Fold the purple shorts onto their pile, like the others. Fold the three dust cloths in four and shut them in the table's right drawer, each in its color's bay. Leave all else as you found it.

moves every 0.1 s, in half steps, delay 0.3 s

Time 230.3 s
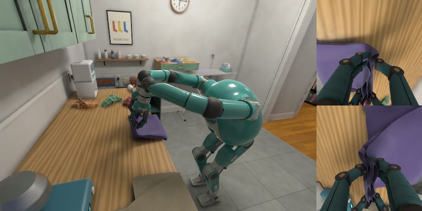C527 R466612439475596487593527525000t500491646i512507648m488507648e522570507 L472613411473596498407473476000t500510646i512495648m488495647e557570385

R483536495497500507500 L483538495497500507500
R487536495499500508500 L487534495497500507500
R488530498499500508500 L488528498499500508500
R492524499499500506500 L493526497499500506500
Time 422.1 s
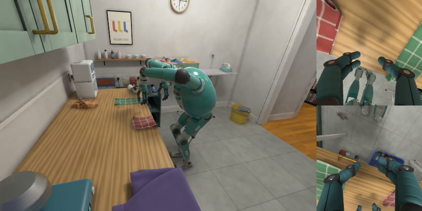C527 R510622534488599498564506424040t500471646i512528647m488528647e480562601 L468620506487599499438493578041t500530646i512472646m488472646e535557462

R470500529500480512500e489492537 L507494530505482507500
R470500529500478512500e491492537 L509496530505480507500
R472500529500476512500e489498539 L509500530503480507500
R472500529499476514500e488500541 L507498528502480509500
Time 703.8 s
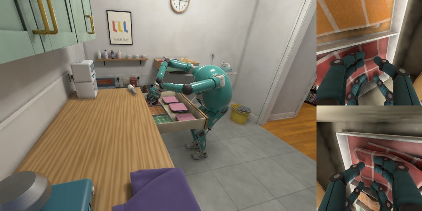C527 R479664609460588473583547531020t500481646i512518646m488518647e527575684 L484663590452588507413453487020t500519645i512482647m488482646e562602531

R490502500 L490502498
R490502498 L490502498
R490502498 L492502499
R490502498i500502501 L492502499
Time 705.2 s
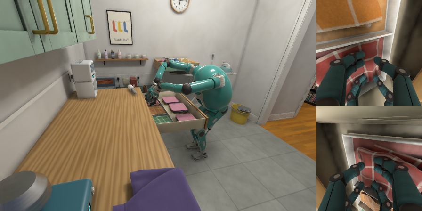C527 R475664608460588473583547531020t500481646i512518647m488518647e526576683 L480663589452588507413453487021t500519645i512482647m488482646e561602533

R502478498i500499500 L502478500i500501500
R504476499i500499499 L504476501
R506474501 L506474501500498502500
R507472503502500502500 L508470500
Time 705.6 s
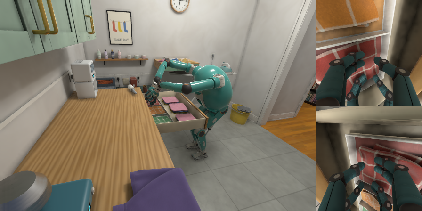C527 R475661609460588473582547531021t500481646i512519647m488518647e527575683 L480660589452587506413453486021t500519645i512481647m488482646e561601533

R507470503 L512468500499498504500
R511468504 L516468499
R515468505 L520468500497500504500
R519468508e510474514 L521466498497498504500
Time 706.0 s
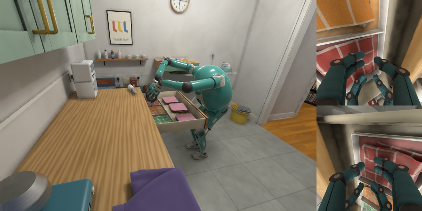C527 R476655609459587474582548532020t500481646i512518646m488518647e528571685 L482654589451587506413452486020t500519645i512482647m488482646e561598531

R519466508e512470514 L523468498499498504500
R521466508 L525468497499498504500
R523470508500500498500 L527470497497498504500
R520466510 L523466494497498506500
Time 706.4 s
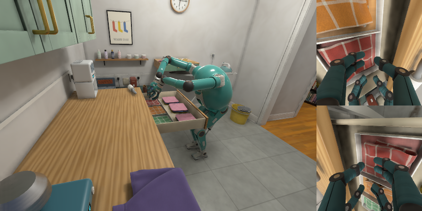C527 R480647610459587474582548532020t500481646i512518646m488518647e529567688 L486646589448585504415449485020t500519645i512482647m488482646e563594528

R520468510502500498500 L524470492497498506500
R520468510 L524472490497496506500
R520470510502502498500 L523472488497496506500
R518470514 L523474486497496506500
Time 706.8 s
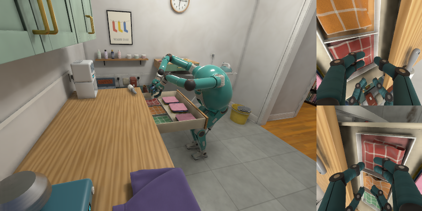C527 R485640612459588474582547532020t500481646i512518646m488518647e532562692 L492640587444583502418445485020t500519645i512482647m488482646e565590524

R520472512502502498500 L523476484497498506500
R520474512 L523476484497498506500
R518476512502502498500 L521478484497498504500e514478482
R518478512 L521482484497498504500
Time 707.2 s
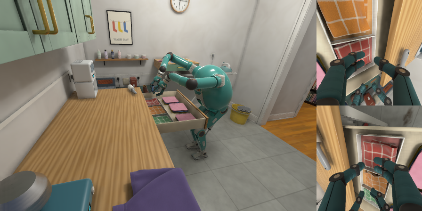C527 R489633615460588476583546531020t500481646i512518646m488518647e534558696 L497634585441580499421441484020t500519645i512482647m488482646e567587520

R516480511 L519486483497496504500
R515484509502500498500 L517486485497498504500
R513486509 L515486487497498504500
R511486508e509486504 L514490488
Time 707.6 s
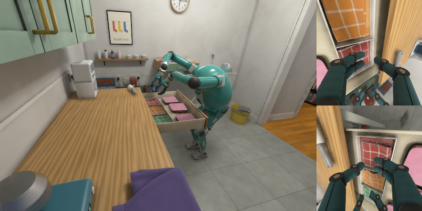C527 R494628618460589477584545531020t500481646i512518646m488518647e537554700 L502629580438578495423438484020t500519645i512482647m488482646e571583515

R511488506 L512492490
R507494503 L505496493500500502500
R502498502500502500500
L500502500
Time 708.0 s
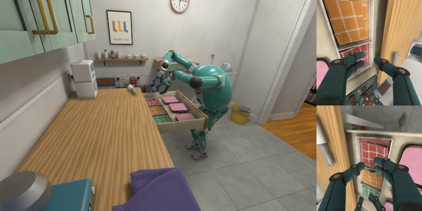C527 R496625619461589478584545531020t500481646i512518646m488518647e539552701 L505626578436577494425436484020t500519645i512482647m488482646e572581513

hold
R500502498 L500500502
R497506495 L495504507500500498500
R493512493 L491508513501500496500
R492516490 L486510518501502496500
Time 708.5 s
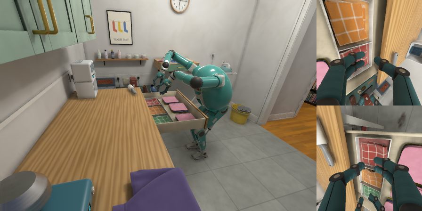C527 R497624620460589478584545531020t500481646i512518646m488518647e539552702 L505626577436576494425435484020t500519645i512482647m488482646e573581512

R490516490498498500500 L486512520503502494500
R490518490 L484516521503502494500
R488522488 L481518523503502494500
R487526485 L481520525503504494500
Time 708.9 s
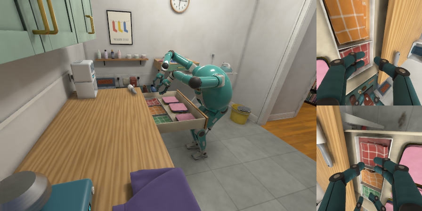C527 R495627618461589479584545531020t500481646i512518646m488518647e538553700 L503627580437578495424437484020t500519645i512482647m488482646e571582515

R487528485498498502500 L479522525503504493500
R486530487 L477526524503504493500
R484532487 L477528522503504493500
R482534488498498500500 L478530518503504493500
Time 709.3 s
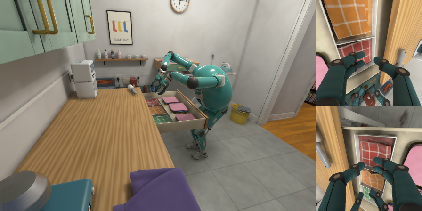C527 R493631616461589477584545531020t500481646i512518646m488518647e536555697 L500631585441580498421441484020t500519645i512482647m488482646e568584519

R482534488498498502500 L479532514505504493500
R481532490498500502500 L480532510506504491500
R481534492498498502500e490518486 L478532506504504491500
R481534494e492516486 L479534502503504494500e493512513
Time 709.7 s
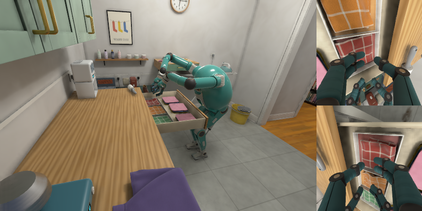C527 R489639613461589476583545532020t500481646i512518646m488518647e533560693 L495637590446584501417447485020t500519645i512482647m488482646e564588525

R482536497e490520486 L482534499503502496500
R481534494e491518484 L482534497
R483534495 L481536494
R484534497 L483534495
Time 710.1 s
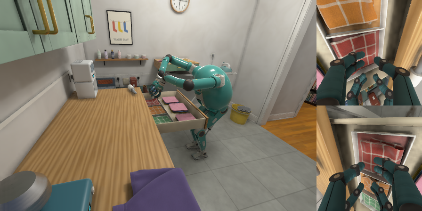C527 R485646611460588474583547532020t500481646i512518646m488518647e531564690 L490645592451587506413452486020t500519645i512482647m488482646e563592528

R488534498 L486536497
R494528499 L490532498
R498526500 L494530499
R498526500 L496528499
